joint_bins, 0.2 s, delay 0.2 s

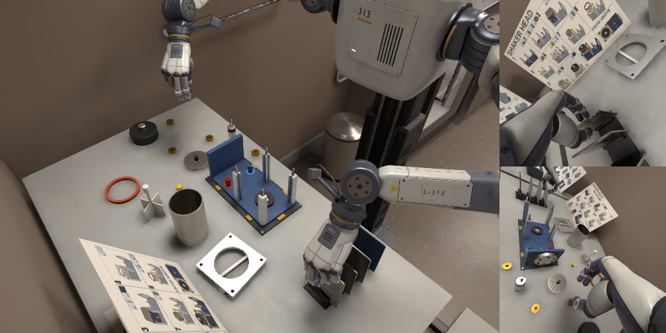R joints 8 91 -12 113 104 -51 -24, 459 -378 1098, 0 0 -100, 75 66 0, 28, tips 15 25 124, 23 69 125, 6 68 125, -10 41 66, -21 39 59. L joints 73 49 -89 107 45 -74 59, 558 226 986, -11 18 -98, -99 5 12, 18, tips 15 -30 124, 24 -63 126, 6 -63 126, -10 -40 66, -21 -39 59. Torso joints 809. Base. Camera 907 404 1678, -46 -53 -71, -73 68 -3

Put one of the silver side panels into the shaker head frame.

128 128 128 128 128 128 128 76 128 128 128 128 128 128 128 128 128 128 128 128 128 128 128 128 128 128 128 128 128 128 17 128 122 127 126 133 126 127 132 126 128 128 128 128 128 128 128 128 128 128
